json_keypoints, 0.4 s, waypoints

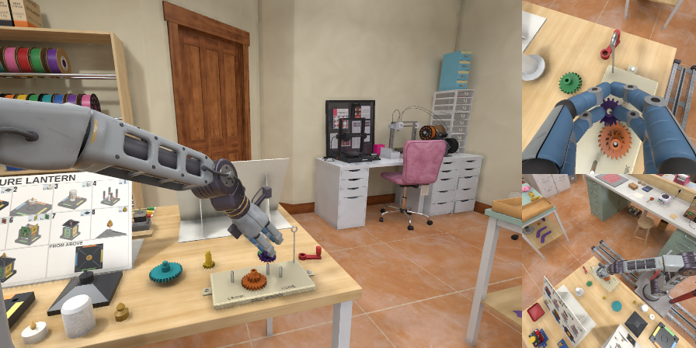R 615 -418 96, 25 -55 -80, -92 -40 -1, 0, tips 18 -3 146, 18 8 146, -18 13 146, -18 -13 146. Camera 31 -253 424, 95 -23 -22, -24 -97 -2
{"arm": {"points": [585.3, -352.4, 191.9, 624.1, -414.4, 96.2, 605.8, -422.4, 96.1], "thumb": [18.4, -3.0, 146.3], "index": [18.4, 7.7, 146.3], "middle": [-18.4, 13.2, 146.1], "ring": [-18.4, -13.1, 146.0]}}

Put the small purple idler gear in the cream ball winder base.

{"arm": {"points": [584.0, -353.0, 186.9, 622.5, -415.4, 91.4, 603.6, -423.5, 91.2], "thumb": [18.4, 8.4, 140.7], "index": [18.4, -9.1, 138.6], "middle": [-18.4, -2.6, 139.5], "ring": [-18.4, 2.5, 139.4]}}
